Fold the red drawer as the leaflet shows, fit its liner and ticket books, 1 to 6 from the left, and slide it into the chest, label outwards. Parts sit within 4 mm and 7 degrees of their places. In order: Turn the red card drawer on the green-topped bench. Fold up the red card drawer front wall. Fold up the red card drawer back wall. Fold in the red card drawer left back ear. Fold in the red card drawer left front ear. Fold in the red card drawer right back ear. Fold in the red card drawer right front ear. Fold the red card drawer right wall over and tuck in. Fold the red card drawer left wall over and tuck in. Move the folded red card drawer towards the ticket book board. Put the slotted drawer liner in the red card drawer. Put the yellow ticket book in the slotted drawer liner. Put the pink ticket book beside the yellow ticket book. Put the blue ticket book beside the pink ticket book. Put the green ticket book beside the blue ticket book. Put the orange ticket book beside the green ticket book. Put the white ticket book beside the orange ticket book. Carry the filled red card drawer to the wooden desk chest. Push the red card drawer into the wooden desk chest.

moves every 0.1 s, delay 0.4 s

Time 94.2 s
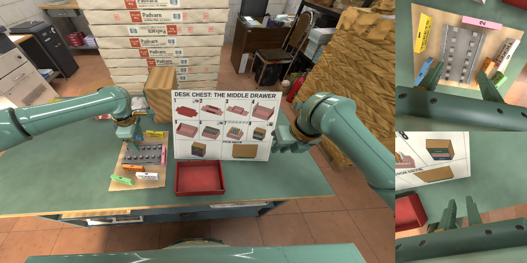C550 R576610322499599517600500503020e623585266 L442623341501600499506499400067e394556288 E498550

hold
L500505499
L501519498
L502533497
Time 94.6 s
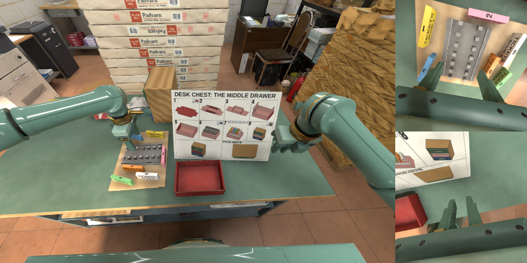C550 R576610322499599517600500503020e623585266 L442623341501600500506500400067e394556288 E498550

L502536496
L501533496
L501526498
L500519499
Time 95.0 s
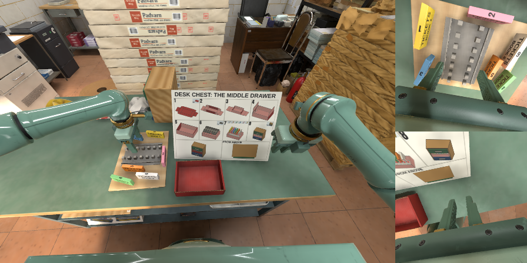C550 R576610322499599517600500503020e623585266 L442631341501600499506499400067e395560288 E498550

hold
L500501500
L500501500501500500494
hold
